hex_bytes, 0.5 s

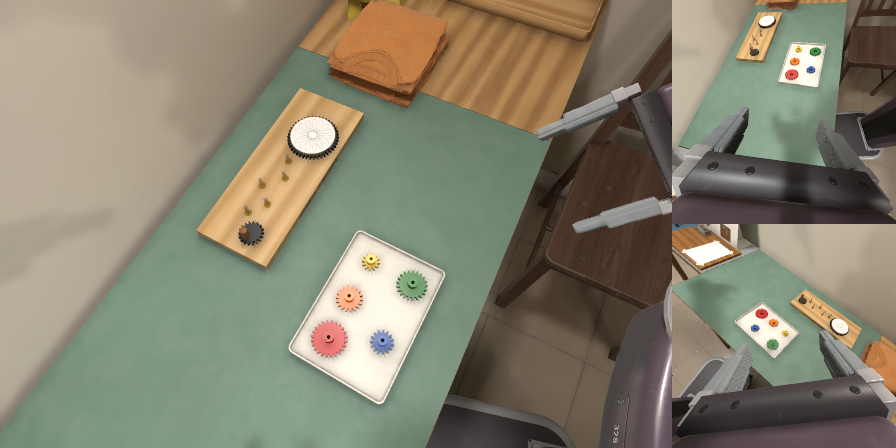R 227 406 242, -79 61 -5, -29 -31 90, 94. L -116 454 -155, 9 68 73, 89 27 -36, 94. Base. Camera 1542, -4 90 43, 100 5 0

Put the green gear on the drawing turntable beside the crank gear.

6D473DB6C8866EA8B03CF7FC7FD800800800800000800800800
